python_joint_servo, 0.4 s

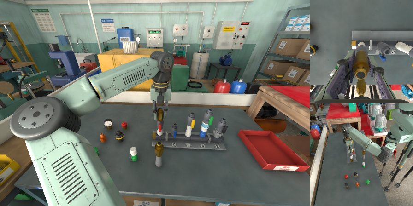R joints -55 113 72 102 62 101 129, 672 -17 176, -1 -1 -100, -5 -100 1, 27. Torso joints 615. Base. Camera 246 1 515, 84 1 -54, 2 -100 0
arm.servo_j([-0.959, 1.976, 1.252, 1.782, 1.088, 1.768, 2.250])
arm.gripper.move(0.027)
torso.move(0.615)
base.move(0.000, 0.000, 0.000)

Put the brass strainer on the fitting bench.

arm.servo_j([-0.959, 1.985, 1.245, 1.776, 1.088, 1.776, 2.251])
arm.gripper.move(0.017)
